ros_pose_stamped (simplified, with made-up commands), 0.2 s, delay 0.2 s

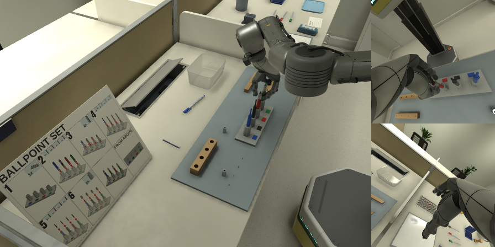R 605 -319 417, 0 0 -100, 100 0 0, 104, tips 9 -10 133, 25 112 135, 7 113 135, -11 113 131. L 571 171 135, 15 6 -99, 93 33 16, 17, tips 16 -34 134, 26 -67 135, 7 -67 135, -11 -46 62. Base. Camera 394 1125 865, 33 -65 -69, -89 -46 1
right_pose: {position: {x: 0.6046, y: -0.3191, z: 0.4172}, orientation: {x: -0.707, y: -0.707, z: 0.000, w: 0.002}}
right_gripper: {position: 0.1037}
right_thumb: {thumb_x: 0.0088, thumb_y: -0.0099, thumb_z: 0.1331}
right_index: {index_x: 0.0249, index_y: 0.1122, index_z: 0.1349}
right_middle: {middle_x: 0.0065, middle_y: 0.1127, middle_z: 0.1353}
right_ring: {ring_x: -0.0114, ring_y: 0.1131, ring_z: 0.1313}
left_pose: {position: {x: 0.5712, y: 0.1708, z: 0.1353}, orientation: {x: 0.576, y: 0.813, z: 0.070, w: 0.043}}
left_gripper: {position: 0.0172}
left_thumb: {thumb_x: 0.0158, thumb_y: -0.0337, thumb_z: 0.1340}
left_index: {index_x: 0.0257, index_y: -0.0674, index_z: 0.1352}
left_middle: {middle_x: 0.0068, middle_y: -0.0667, middle_z: 0.1353}
left_ring: {ring_x: -0.0107, ring_y: -0.0456, ring_z: 0.0623}
base: {forward: 0.0000, left: 0.0000, turn_left: 0.000}

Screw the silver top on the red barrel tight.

right_pose: {position: {x: 0.6042, y: -0.3188, z: 0.4172}, orientation: {x: -0.707, y: -0.707, z: 0.001, w: 0.001}}
left_pose: {position: {x: 0.5703, y: 0.1710, z: 0.1354}, orientation: {x: 0.139, y: 0.987, z: 0.078, w: 0.008}}
left_gripper: {position: 0.0200}
left_thumb: {thumb_x: 0.0158, thumb_y: -0.0327, thumb_z: 0.1340}
left_index: {index_x: 0.0257, index_y: -0.0686, index_z: 0.1352}
left_middle: {middle_x: 0.0068, middle_y: -0.0692, middle_z: 0.1353}
left_ring: {ring_x: -0.0107, ring_y: -0.0435, ring_z: 0.0702}
